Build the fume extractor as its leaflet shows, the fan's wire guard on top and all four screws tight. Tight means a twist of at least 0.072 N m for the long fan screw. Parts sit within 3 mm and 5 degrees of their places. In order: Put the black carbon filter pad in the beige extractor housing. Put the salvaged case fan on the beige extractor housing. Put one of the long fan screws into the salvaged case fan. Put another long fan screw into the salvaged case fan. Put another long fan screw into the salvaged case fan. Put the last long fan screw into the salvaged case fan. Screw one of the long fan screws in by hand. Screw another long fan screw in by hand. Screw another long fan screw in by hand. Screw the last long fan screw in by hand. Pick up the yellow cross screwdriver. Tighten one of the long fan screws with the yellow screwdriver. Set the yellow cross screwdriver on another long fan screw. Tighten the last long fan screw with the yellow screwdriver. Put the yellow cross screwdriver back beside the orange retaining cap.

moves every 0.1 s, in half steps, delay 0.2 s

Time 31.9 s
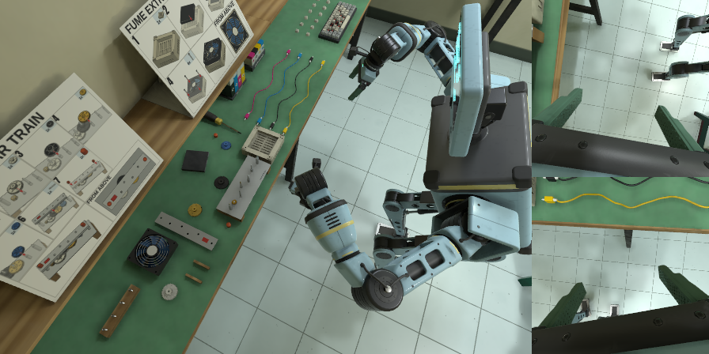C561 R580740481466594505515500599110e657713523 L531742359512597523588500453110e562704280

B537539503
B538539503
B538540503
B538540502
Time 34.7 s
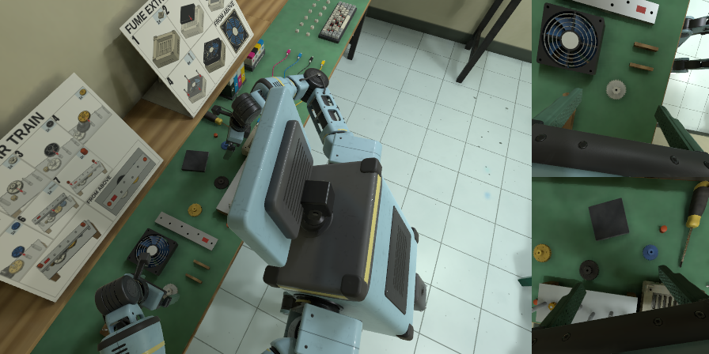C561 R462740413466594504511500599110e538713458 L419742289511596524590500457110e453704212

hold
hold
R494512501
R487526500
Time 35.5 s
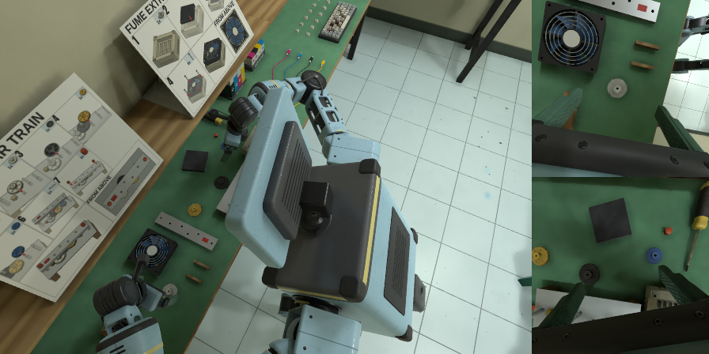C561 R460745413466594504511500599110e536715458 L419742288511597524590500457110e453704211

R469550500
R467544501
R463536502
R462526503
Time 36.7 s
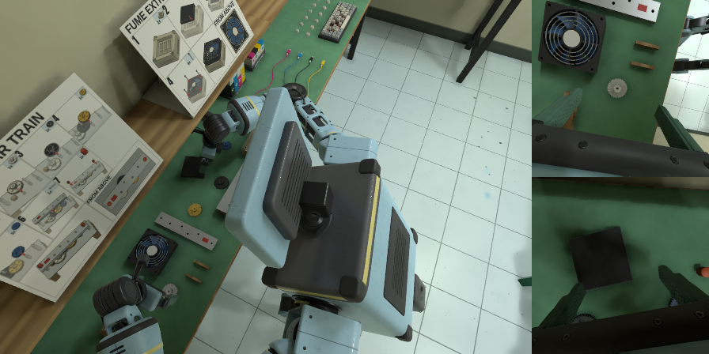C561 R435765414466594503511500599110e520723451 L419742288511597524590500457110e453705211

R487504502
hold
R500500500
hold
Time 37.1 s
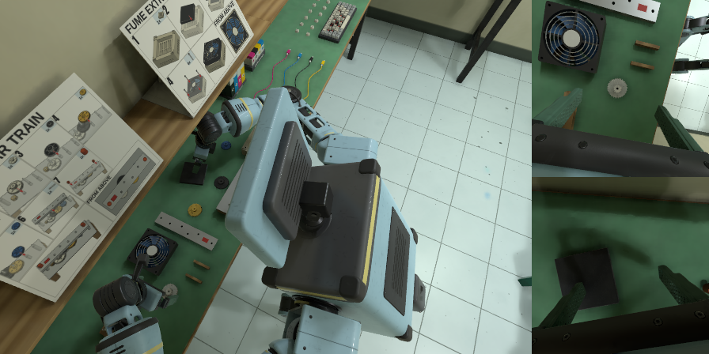C561 R430766415466594504511500599110e516724449 L419742288511597524590500457110e453705211

R499500498
R496500491
R493500481
R490500469
R489500459
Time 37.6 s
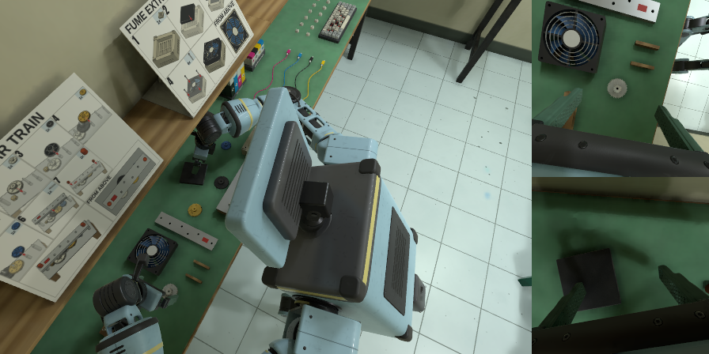C561 R429766413465594504511500599110e516724448 L419742288511597524590500456110e453705211

R488500457500502500500
R487500460
R489502468e477496485
R492506475
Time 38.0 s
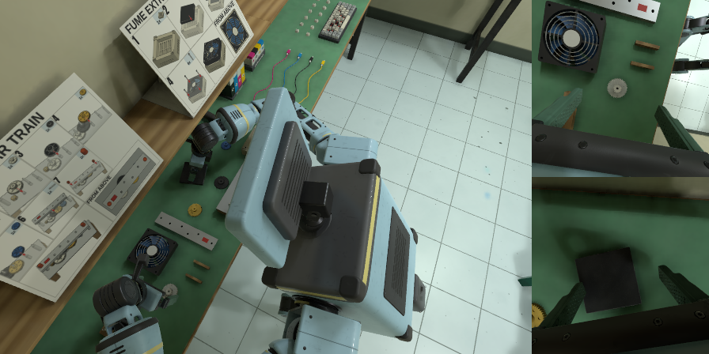C561 R427766405466594504512500599110e511725445 L419742288511597524590500457110e453705211

R496510487
R500512496
R500512500
R500510500
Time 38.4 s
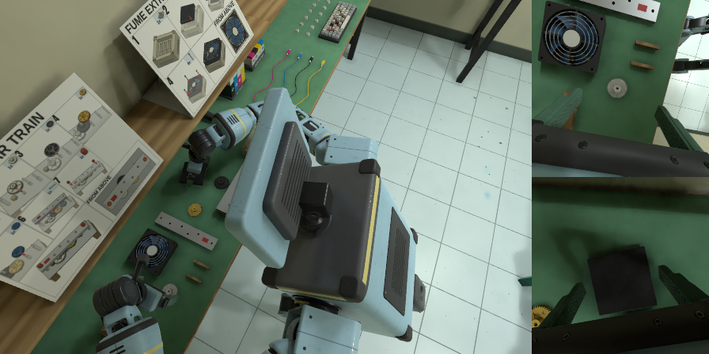C561 R425768401466594504512500599110e507725443 L419742288511597524590500457110e453705211

hold
hold
hold
R500500500500500500496
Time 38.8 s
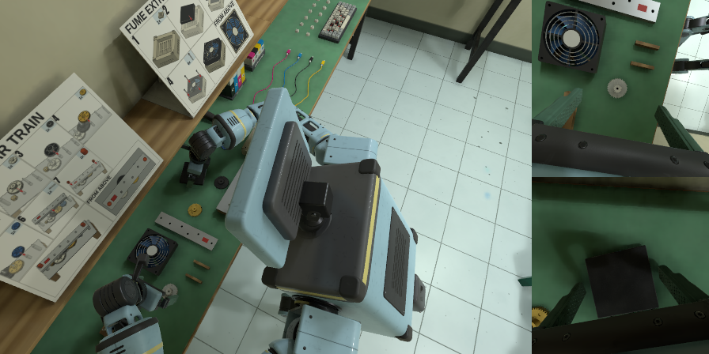C561 R425770401466594504512500599110e507726443 L419742288511597524590500456110e453705211

hold
R500500500500500500496
R500500500500500500496
hold
R500500500500500500496
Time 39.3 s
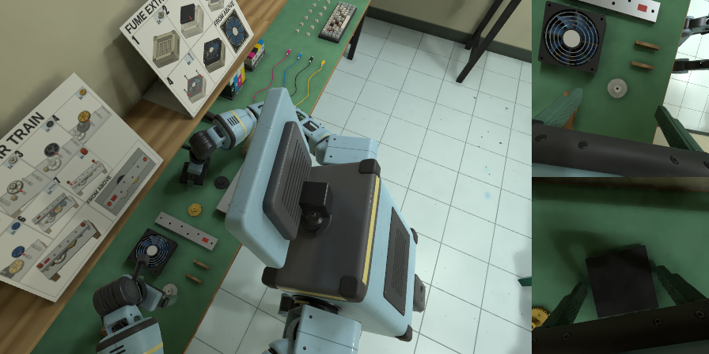C561 R425770401466594504512500599105e507726443 L419742288511597524590500457110e453705211

hold
R500500500500500500496
hold
R500500500500500500496
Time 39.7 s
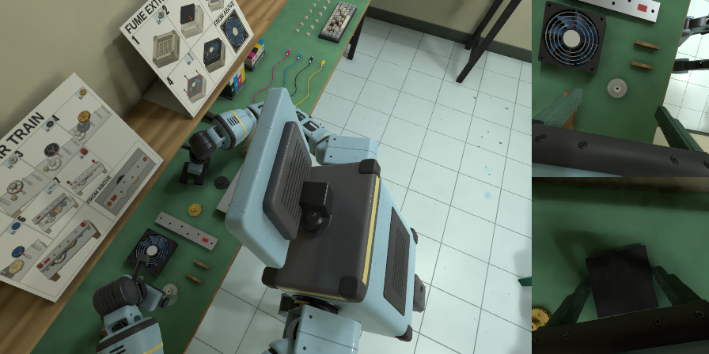C561 R425770401466594504512500599098e507726443 L419742288511597524590500457110e453705211

hold
R500500500500500500496
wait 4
R500498500
R503494501
R504490500
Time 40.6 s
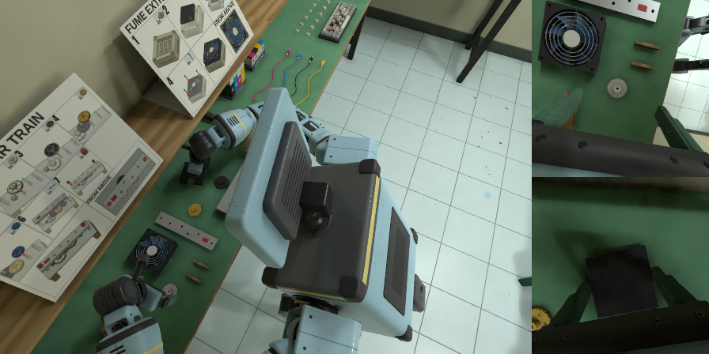C561 R425770401466594504512500599091e507726443 L419742288511597524590500457110e453705211

R504486500
R504486500
R507486501
R507490501
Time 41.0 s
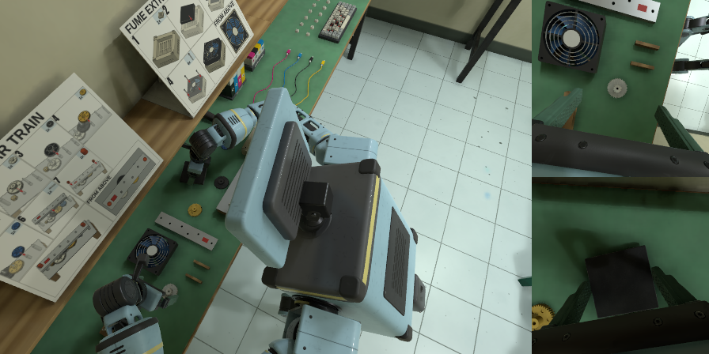C561 R426768401465594504512500599091e508725443 L419742288511597524590500457110e453705211

R504492500
hold
hold
hold
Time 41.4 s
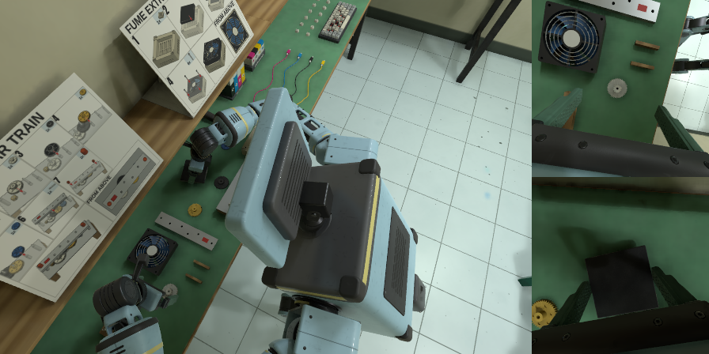C561 R427766401465594504512500599091e508724444 L419742288511597524590500457110e453705211

R510496506
R521494512500498500500
R536490518
R545488523500496500500
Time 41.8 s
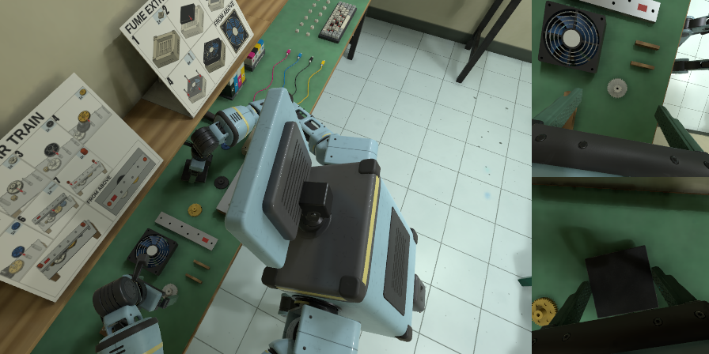C561 R429765402465594504512500599091e509724444 L419742288511597524590500457110e453705211

R547486524500496500500
R547486524500494500500
R546486526500494500500
R545486529500492500500e553484526
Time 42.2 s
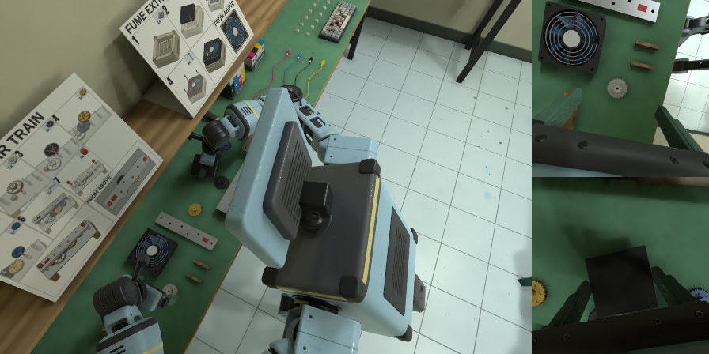C561 R438762406465594503509500600091e517723449 L419742288511597524590500456110e453705211

R544486532499488498500
R542486535499484498500
R540488536500482500500
R538488537500480500500
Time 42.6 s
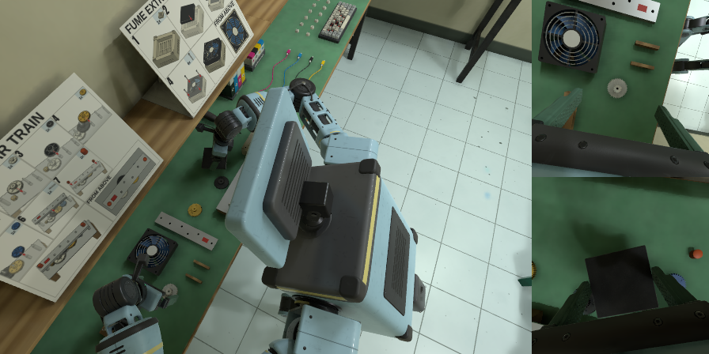C561 R448759413465594500501500600091e529721455 L419742288511597524590500457110e453705211

R537486540500480500500
R537486540502480499500
R536486538502480499500
R537488535500478500500
